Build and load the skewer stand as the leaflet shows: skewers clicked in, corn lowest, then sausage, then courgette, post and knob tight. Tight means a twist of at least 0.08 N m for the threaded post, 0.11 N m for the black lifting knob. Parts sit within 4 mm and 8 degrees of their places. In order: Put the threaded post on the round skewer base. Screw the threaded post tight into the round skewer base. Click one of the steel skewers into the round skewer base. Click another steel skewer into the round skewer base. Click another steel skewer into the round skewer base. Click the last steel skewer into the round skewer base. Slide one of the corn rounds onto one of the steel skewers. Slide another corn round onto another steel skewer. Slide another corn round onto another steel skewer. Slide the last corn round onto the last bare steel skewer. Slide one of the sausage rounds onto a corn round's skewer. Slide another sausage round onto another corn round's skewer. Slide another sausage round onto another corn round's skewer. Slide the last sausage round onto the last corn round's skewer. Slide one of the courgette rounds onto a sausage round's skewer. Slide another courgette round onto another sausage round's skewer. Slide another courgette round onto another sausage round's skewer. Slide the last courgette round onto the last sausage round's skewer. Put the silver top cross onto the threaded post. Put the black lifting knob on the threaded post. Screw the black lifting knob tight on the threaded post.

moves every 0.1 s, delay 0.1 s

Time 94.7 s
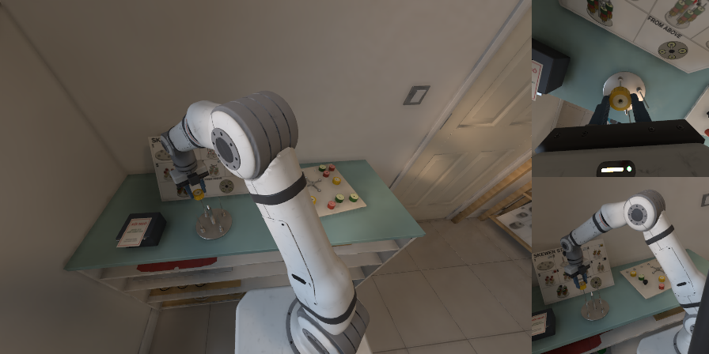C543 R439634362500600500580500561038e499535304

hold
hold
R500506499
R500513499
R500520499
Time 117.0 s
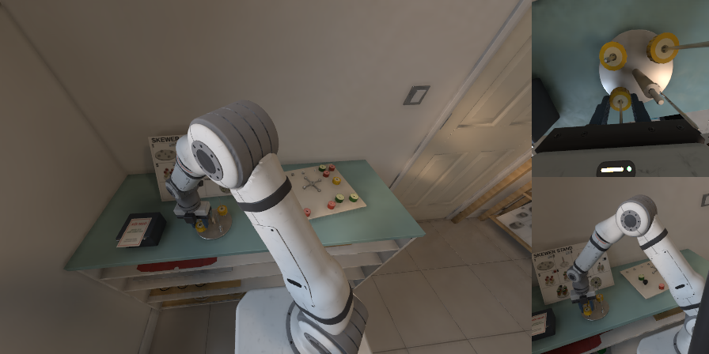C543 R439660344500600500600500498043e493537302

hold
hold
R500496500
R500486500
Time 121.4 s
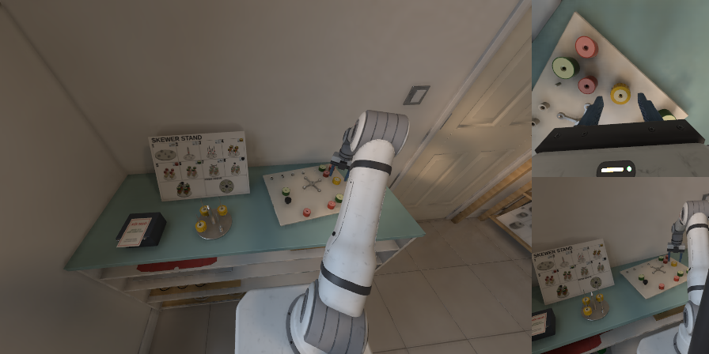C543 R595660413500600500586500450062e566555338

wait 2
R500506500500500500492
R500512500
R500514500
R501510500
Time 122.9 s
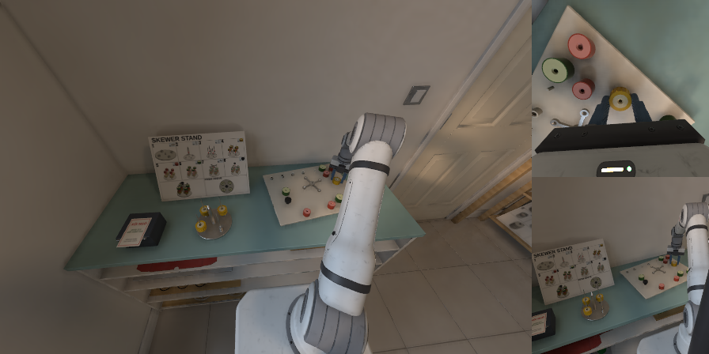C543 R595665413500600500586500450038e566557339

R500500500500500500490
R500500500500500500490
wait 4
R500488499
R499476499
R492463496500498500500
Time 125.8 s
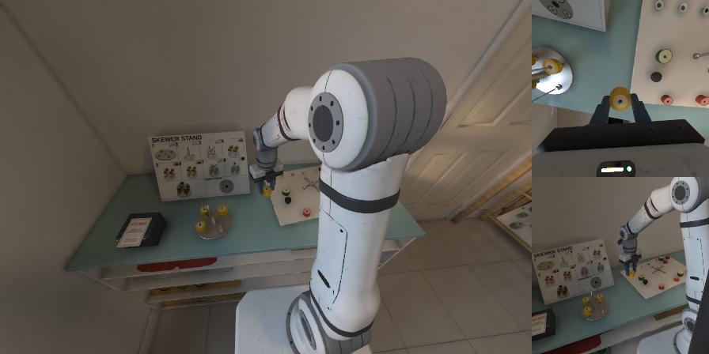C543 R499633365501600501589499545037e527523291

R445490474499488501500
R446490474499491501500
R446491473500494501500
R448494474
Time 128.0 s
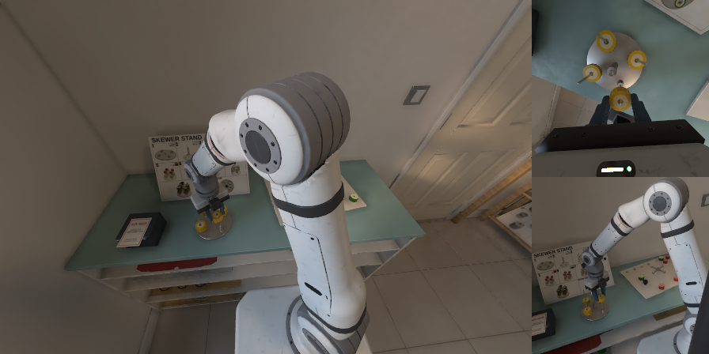C543 R458645344500600500580500560037e510527294

R500531500
R500526500
R501520500
R501513500
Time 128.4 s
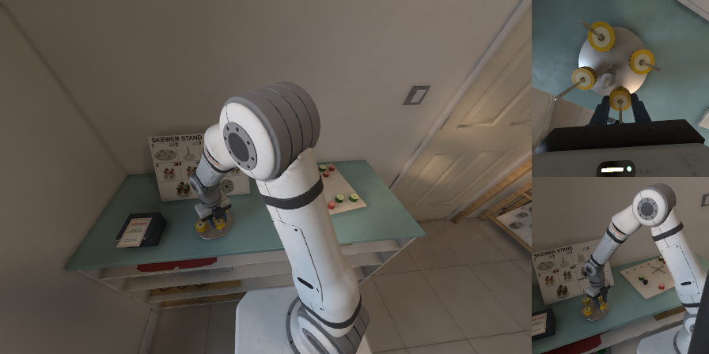C543 R458657344500600500580500560037e505531299

R500509500
R499504500
hold
R500502500
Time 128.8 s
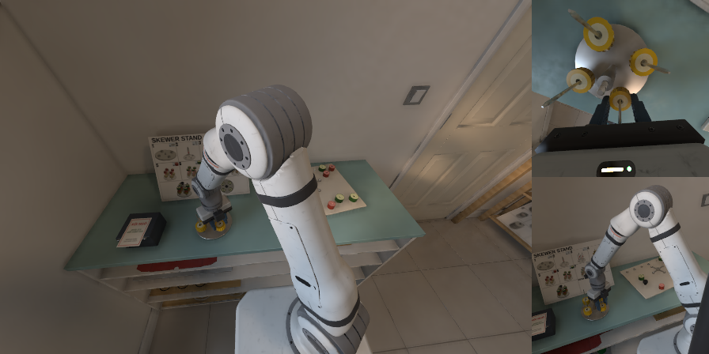C543 R458660345500600500580500560037e502532301

hold
hold
R500500500
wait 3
R500500500500500500514
R500500500500500500513
hold
hold
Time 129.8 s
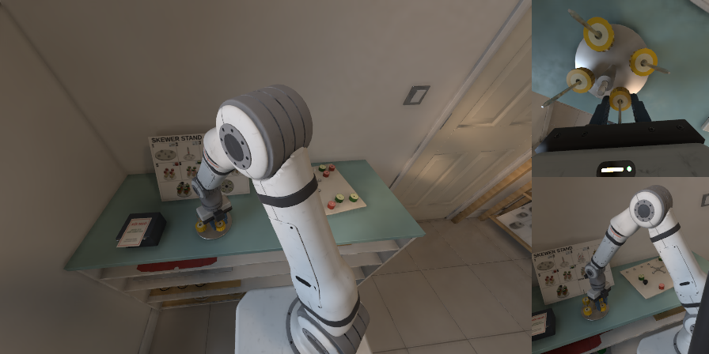C543 R458660345500600500580500560038e503532301

hold
hold
R500496500
R500488500
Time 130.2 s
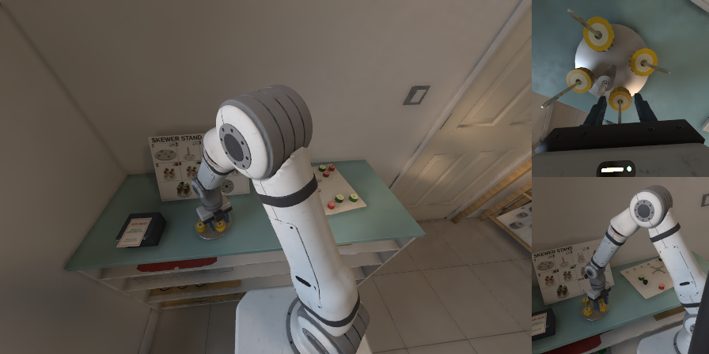C543 R458660345500600500580500560050e503532301

R500476500
R500461500
R501453500500501500500
R504452501500505500500
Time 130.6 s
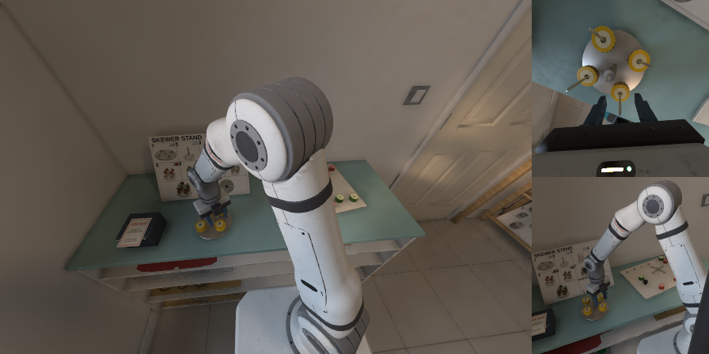C543 R458648345500600500580500560050e507529297

R512461502500509499506
R525476505499512499500
R537491508499514500500
R546501511500517500500
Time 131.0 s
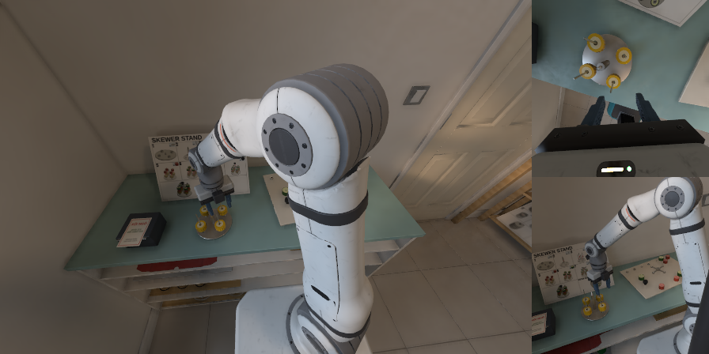C543 R467635347500600500589500546056e518524289

R550505511500518500500
R550506510500519499500
R549506510500519499500
R548506510500519499500
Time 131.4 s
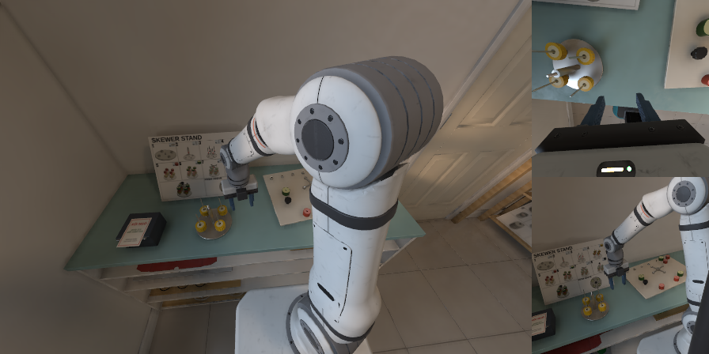C543 R484636350500600500597500525056e524523288

R548506510501519500500
R549507510501519500500
R551507510500519499500
R553506511500519499500
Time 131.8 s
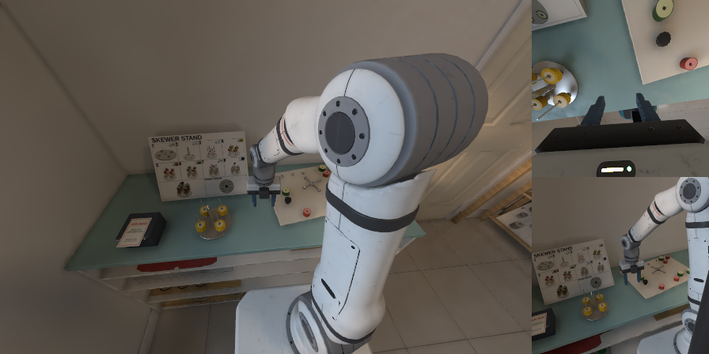C543 R507639355499600500600501495056e531522287

R555507511500517499500
R556507512500513499500
R556507512500509499500
R555509513
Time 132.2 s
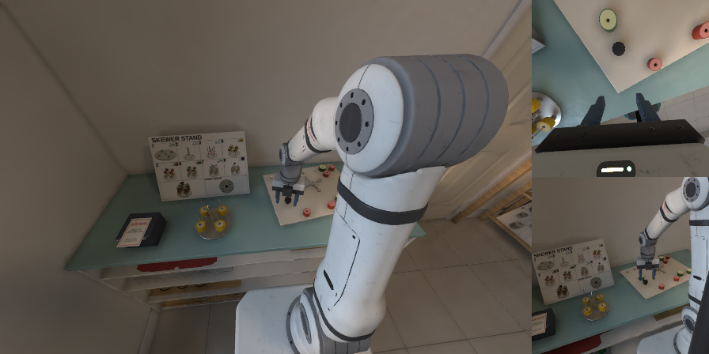C543 R526642359499600500597500477056e534522289

R552514511
R543524510500500499500
R530532507
R516532504
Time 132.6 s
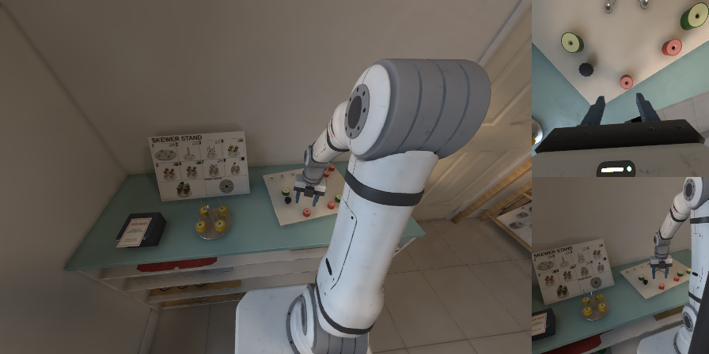C543 R545649363499600500597500474056e540524296

R507526501
R502519500
R500512500
R500506500
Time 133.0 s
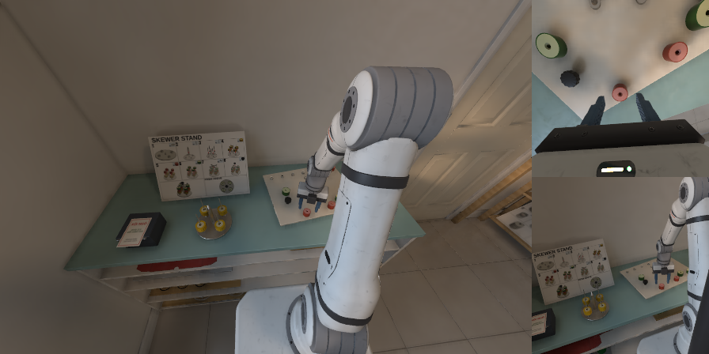C543 R548659363500600499597500474056e542527305

R500501501501500500500
R500500500
hold
hold
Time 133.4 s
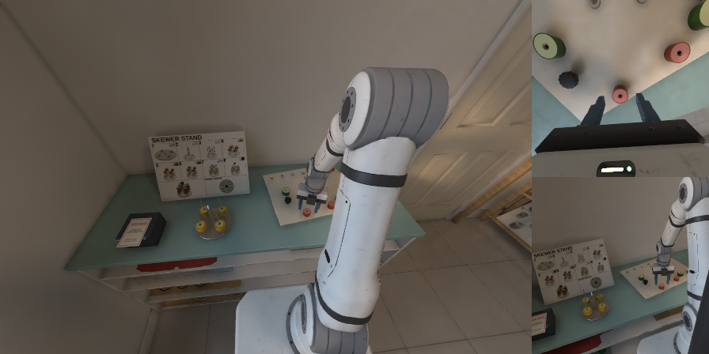C543 R548660363500600500597500474056e542528306

hold
R500506500500500500491
R500513500
R500515500
R500512500
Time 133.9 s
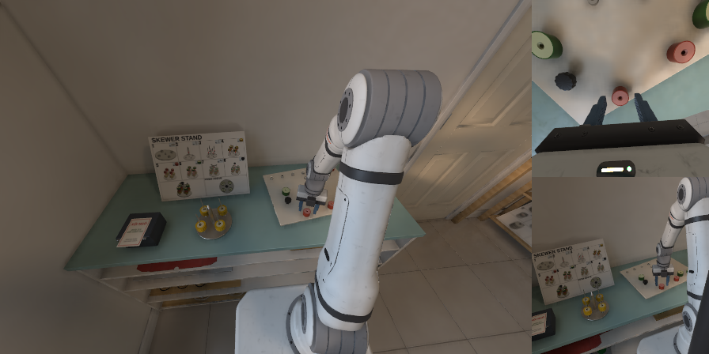C543 R548664363500600500597500474047e542529310

R500506500
hold
hold
R500499500500500500460
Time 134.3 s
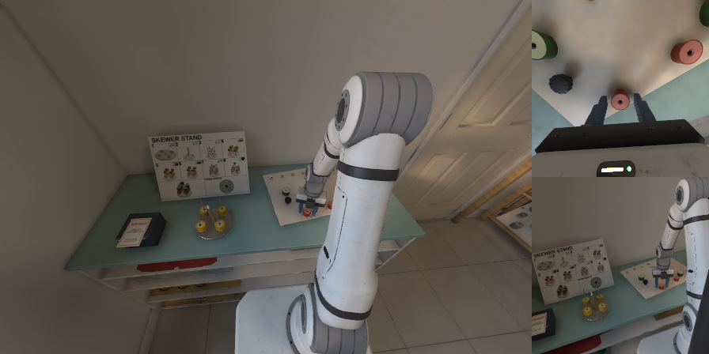C543 R548666363500600500597500474047e542530311

R500500500500500500460
R500500500500500500460
R500500500500500500464
R500500500
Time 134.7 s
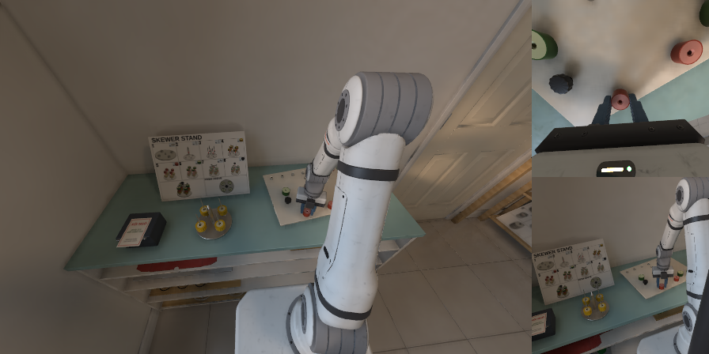C543 R548666363500600500597500474031e543530311

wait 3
R500490500
R498478500
R491464500500497500500
R482459499500494500500
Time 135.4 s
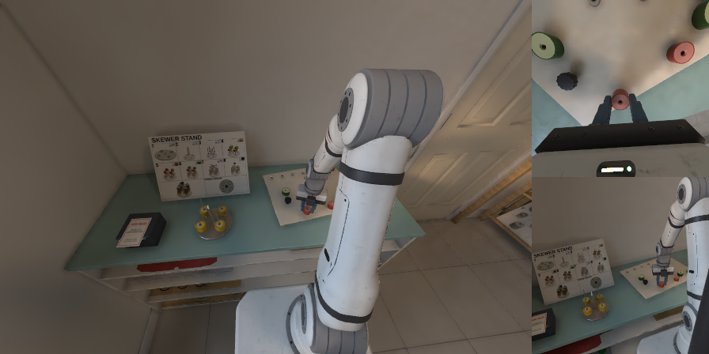C543 R547658364500600500597500475031e541527305

R466465499500491500500
R453476498499488500500
R445484499499485500500
R444486499500483501500
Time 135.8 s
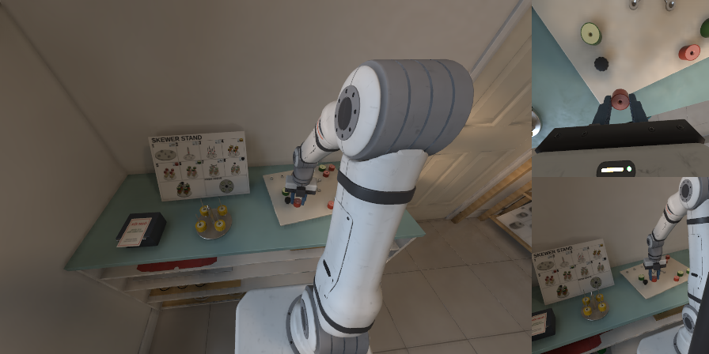C543 R530646363501600500600499491031e535524296

R443487499500481501500
R443487500500481501500
R442488500500481501500
R443487500500480501500
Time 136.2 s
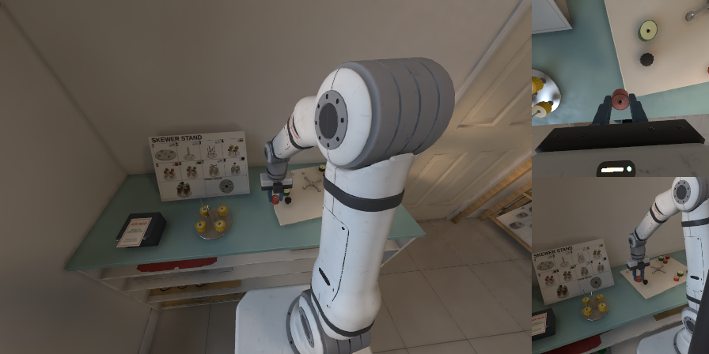C543 R507641363501600501599499517031e529524294

R442487499499480500500
R442488500499481500500
R442489500500482501500
R443488500500483501500
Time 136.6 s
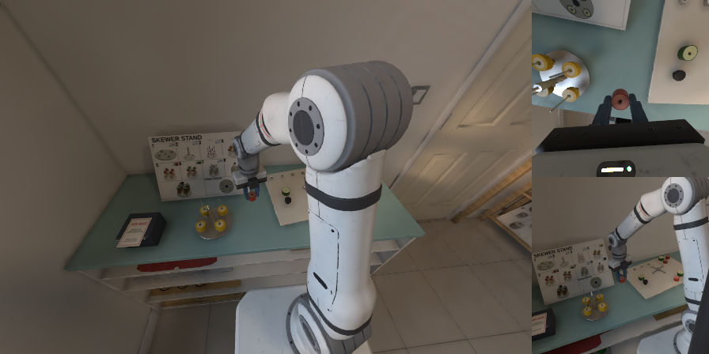C543 R484636363501600500591499543031e521525295

R443488499500484501500
R442488500500486501500
R442489500500491501500
R443489500500495500500
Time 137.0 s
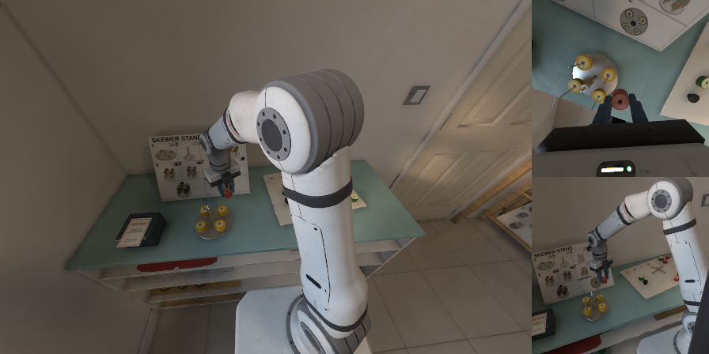C543 R461631362500600500581500559031e512528299

R446493499
R451497499500499501500
R464505500
R477512500
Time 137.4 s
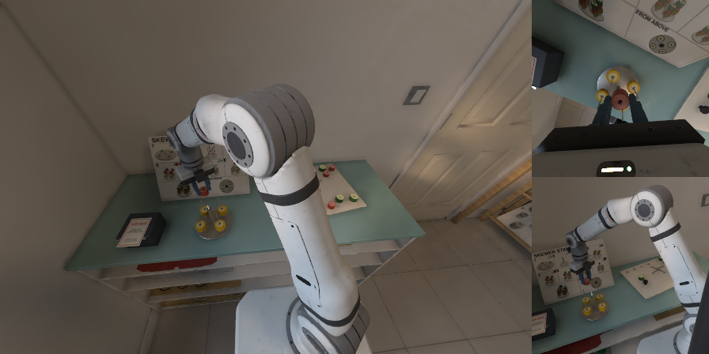C543 R443629362500600500580500560031e504532301

R490515500
R497512500
R500507500
hold
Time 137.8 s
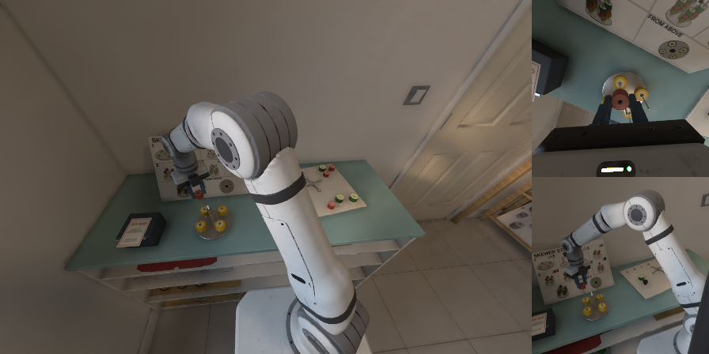C543 R439635362500600500580500560031e499535304

hold
hold
R501506499
R501512498
R500520499
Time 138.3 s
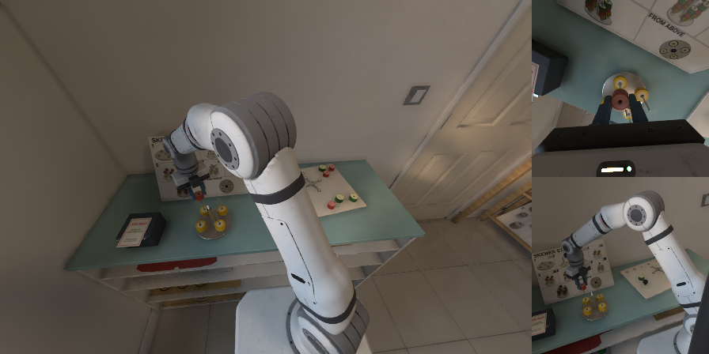C543 R439636362500600500580500560031e499535304

R500525500
R500530500
R500530500
R500527500
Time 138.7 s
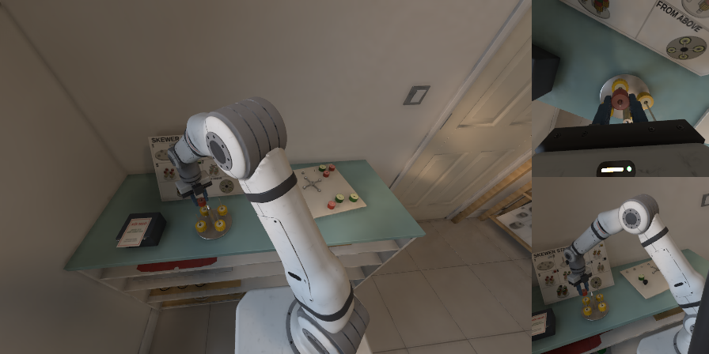C543 R439647362500600500580500560031e496538307

R500521500
R500514500
R500509500
hold
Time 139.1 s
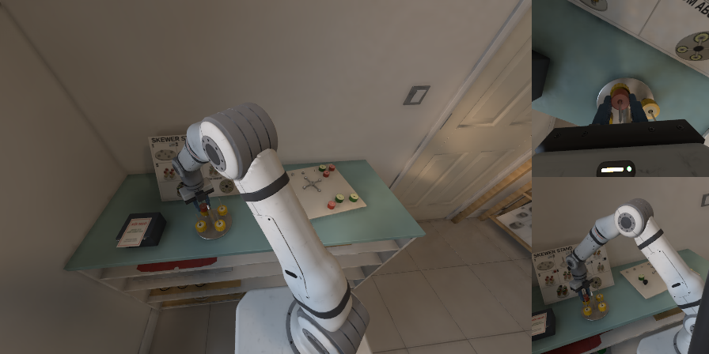C543 R439655362500600500580500560031e493541310

hold
R500500500
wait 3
R500500500500500500515
R500500500500500500513
hold
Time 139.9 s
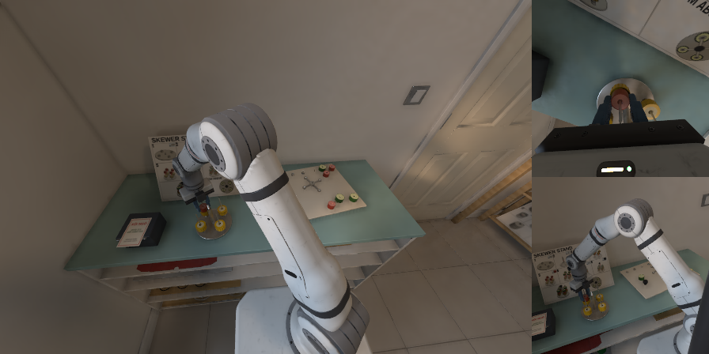C543 R439655362500600500580500560033e493541310

hold
R500499500
R500492500
R500482499
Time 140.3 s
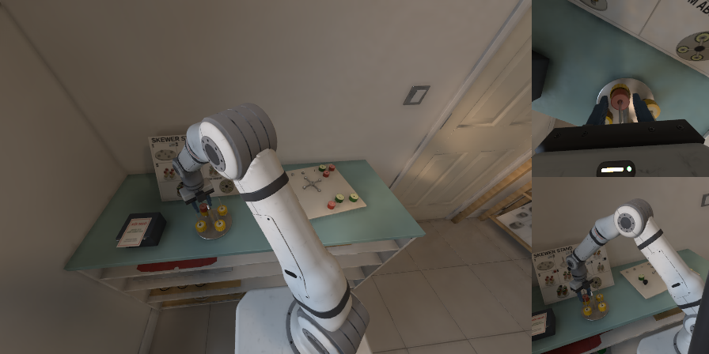C543 R439655362500600500580500560044e493541310

R501466499500501500500
R502454500500502500512
R511455501500505500500
R523467501500507500500
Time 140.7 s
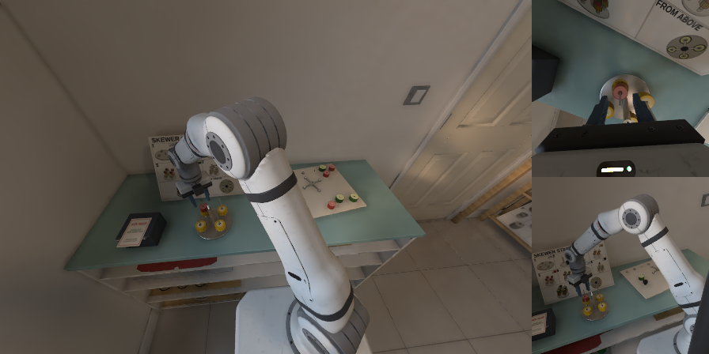C543 R439640362500600500581500559047e499535305

R539484503500510500500
R551496505499513499500
R559504506499515499500
R561506506500517500500
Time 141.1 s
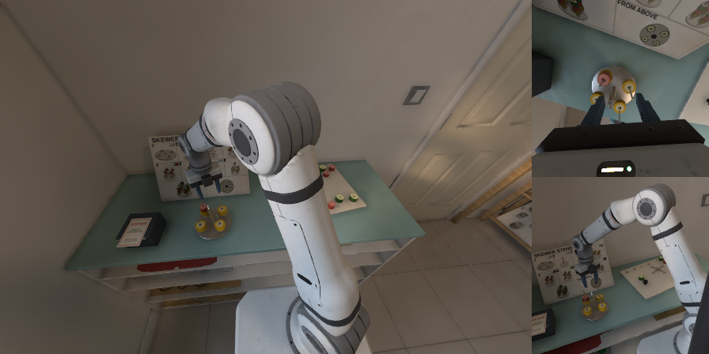C543 R456634363500600500589500546056e510530301

R562506505501518500500
R562505504500518499500
R561505504500519499500
R560505505500519499500
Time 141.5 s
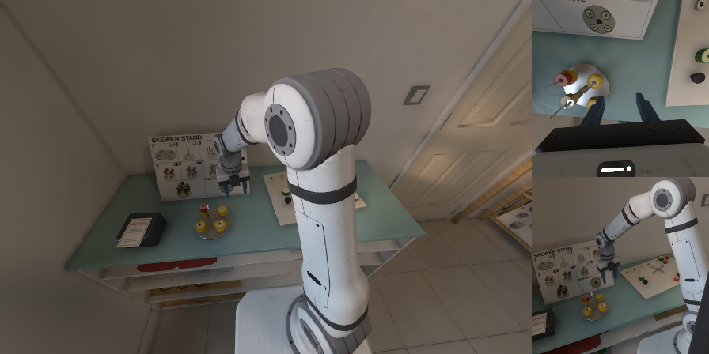C543 R478637365500600500597500525056e518527299

R561505505500520500500
R561505506500520500500
R562504506500520499500
R562504506500519499500
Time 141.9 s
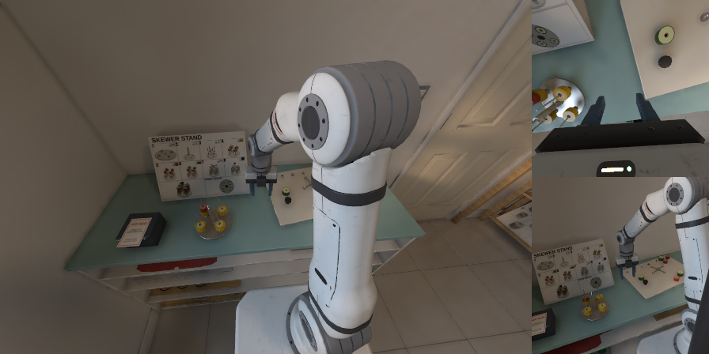C543 R502639367499600500600501498056e527525297

R561504506500518499500
R561505505500517499500
R561505505500516499500
R561506506500516499500
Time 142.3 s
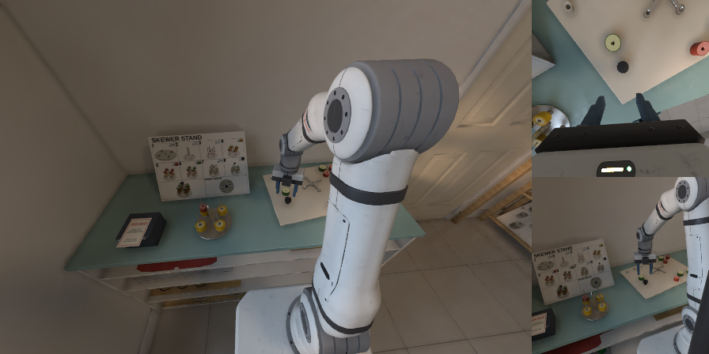C543 R527641369499600500596501473056e535524297

R561505506500514499500
R561505506500512499500
R561505506500508499500
R561506506
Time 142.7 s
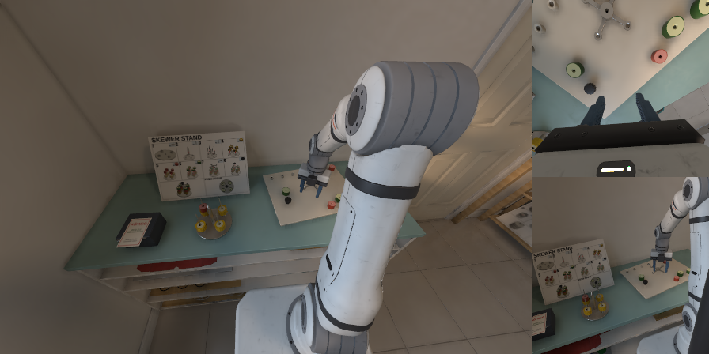C543 R554643371499600500588501452056e544526301

R555514506
R547525504
R531532504
R516531503
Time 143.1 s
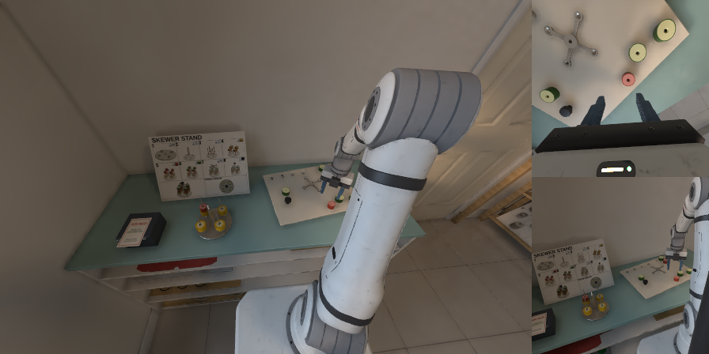C543 R575650373499600500587500451056e553530309

R505525502
R501518500
R500510500
hold
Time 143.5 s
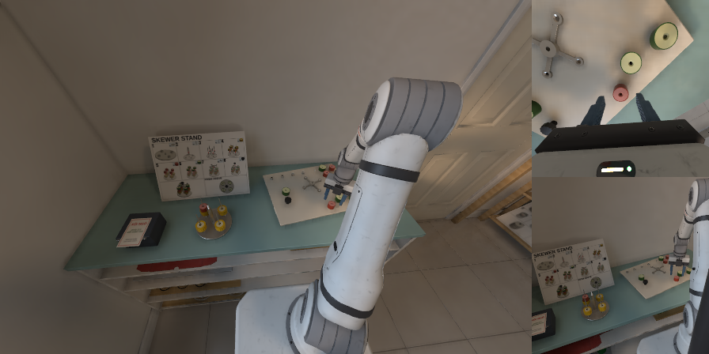C543 R578659374500600500587500451056e555533314

hold
hold
R500507500500500500491
R501514500
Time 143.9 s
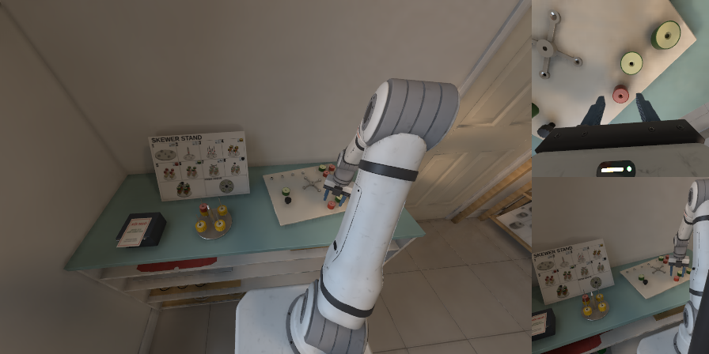C543 R578661374500600500587500451056e556534315

R501516500
R501511500
R500505500
R500502500
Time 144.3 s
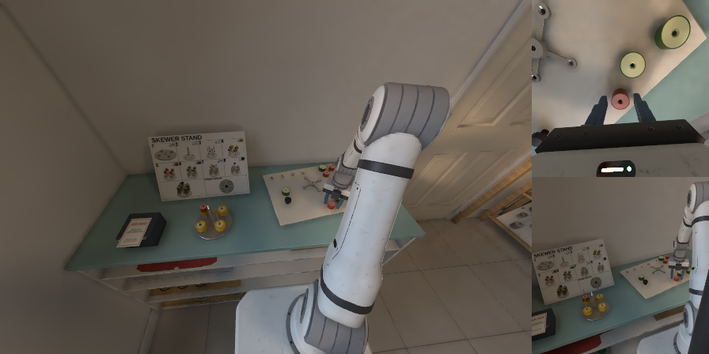C543 R578665374500600500587500451047e557535318

hold
R500500500500500500460
R500500500500500500460
R500500500500500500460
